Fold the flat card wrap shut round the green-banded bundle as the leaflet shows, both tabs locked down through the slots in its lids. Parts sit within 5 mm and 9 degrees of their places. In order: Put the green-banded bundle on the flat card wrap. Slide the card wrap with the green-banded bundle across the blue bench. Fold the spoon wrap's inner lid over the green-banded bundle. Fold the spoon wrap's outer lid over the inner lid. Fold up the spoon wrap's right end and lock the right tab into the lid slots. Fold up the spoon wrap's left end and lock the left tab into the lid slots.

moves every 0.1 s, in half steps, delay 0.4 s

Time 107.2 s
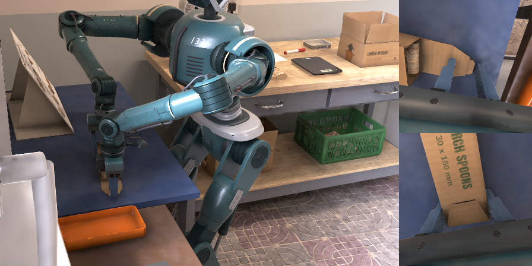C526 R440716641506597476403500475061e398633715 L452717588500600504525504403034e515629572

hold
L498504511
L497504519502500501500
L497506519
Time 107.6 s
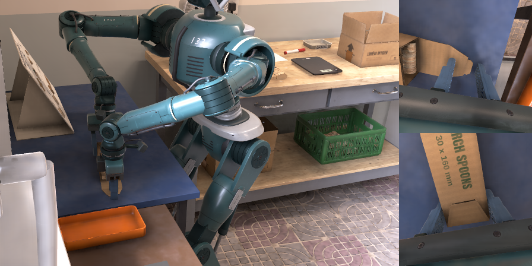C526 R440716642506597476403500475061e398633715 L452718588500600505525505403035e516630571

L498504511
L498502509503500500500
L499498507
L498494506504500501500
R500500497 L498492506
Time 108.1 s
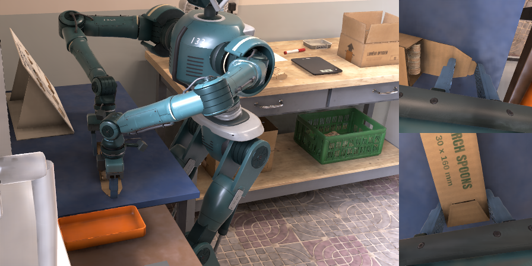C526 R440716642506597476403500475061e398633715 L452718590500600505525505403034e516630571

L498494506
hold
L499498504
hold
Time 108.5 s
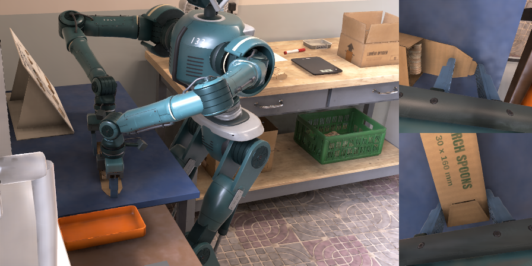C526 R440716642507597476403500475061e398633715 L452718590500600506525506403035e516630571

hold
L499498504498500499494
L499498504493500499488
L499500504483500495500
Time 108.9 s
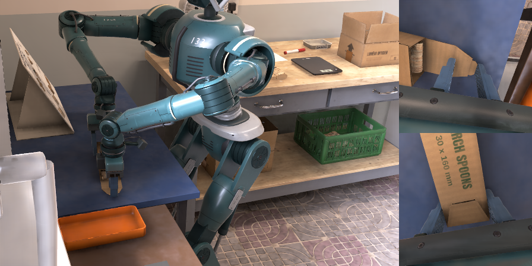C526 R440716642506597476403500475061e398633715 L452717590500600506525506403035e516630571

L498502506474500493493e460476521
L499504502468500494500
L500510497468500494500
L501510496478500494500
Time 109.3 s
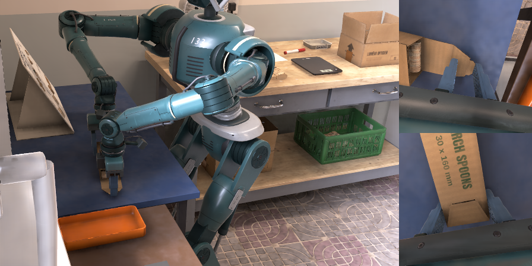C526 R440716642506597477403500475061e398633715 L452717590500600504526503403024e516629572

hold
L500502500
hold
L499502502503500500517
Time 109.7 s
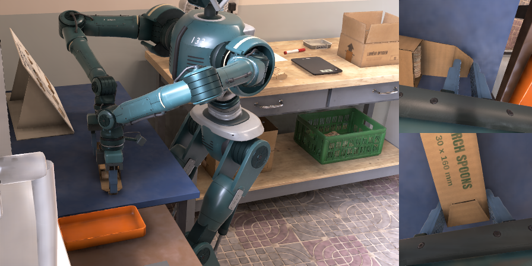C526 R440716642507597476403500475061e398633715 L452716590504599484525483405018e508625576

L499496504516500503500
L500494506529500507500
L504496490535500509500
L505502476533500508500
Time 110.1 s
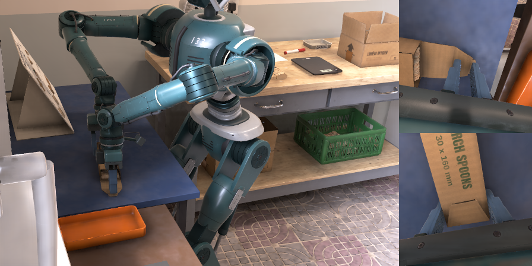C526 R440716642506597476403500475061e398633715 L451716590506598480525479405017e506625577

L506508478520500504500
L501510493
L499508502
hold
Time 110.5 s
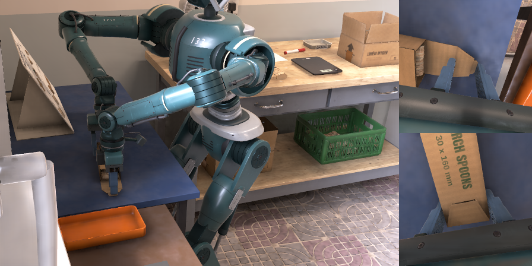C526 R440716641506597476403500475061e398633714 L452716590502600496525496403034e513627573

hold
hold
hold
hold
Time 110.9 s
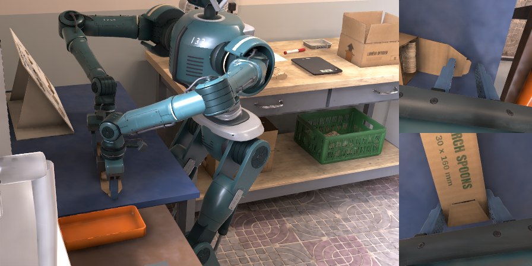C526 R440716641507597476403500475061e398633715 L452718588500600505525505403034e517630571

L498502506500500500508
L494502510
L494504510
L496504507
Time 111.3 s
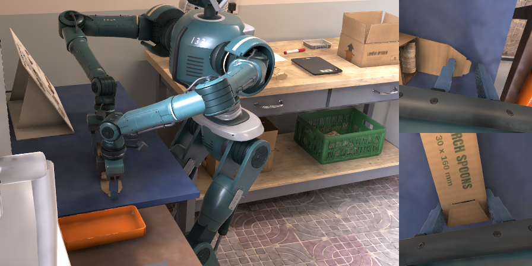C526 R440716641506597476403500475061e398633715 L452718588500600505525505403034e517630571

L496504510
L497504516
L497504516
L498504511
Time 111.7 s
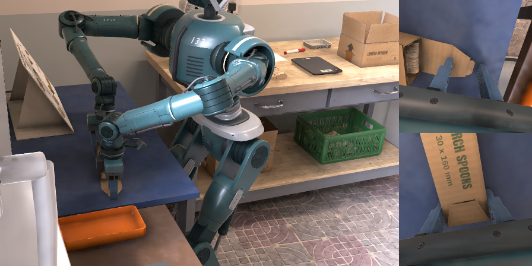C526 R440716641506597476403500475061e398633715 L451718589500600505525505403042e516630572

L498498509
L499494507
L500486503
L500480500
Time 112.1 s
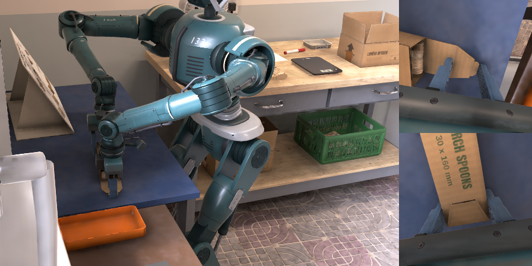C526 R440716641506597476403500475061e398633714 L451718591500600504526504403043e515630572

L499476502
L499478504
L499484504
hold
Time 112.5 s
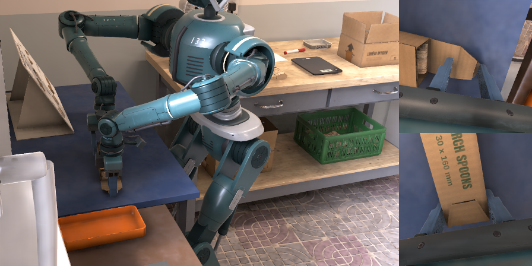C526 R440716642507597476403500474061e398633715 L451717592500600505525505403042e515630572

hold
hold
L499488504504500501500
L498474511509500502500e510486498
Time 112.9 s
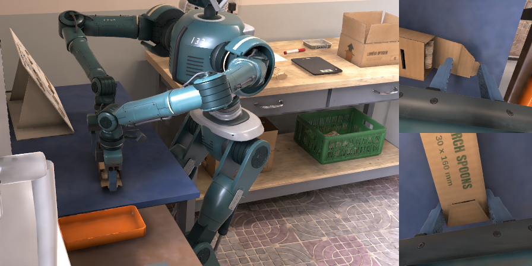C526 R440716642506597476403500475061e398633715 L451713592500600505525505403042e515627572

L495466517511500502500
L494466522513500503500
L493470523513500503500
L495474524510500504500
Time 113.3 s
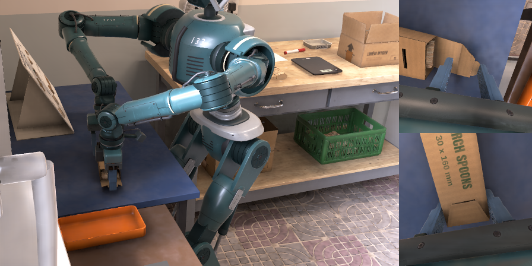C526 R440716642507597476403500475061e398633715 L450712593500600506525506403042e516627572

L493478526
L493484526503500500500
L497492519
hold
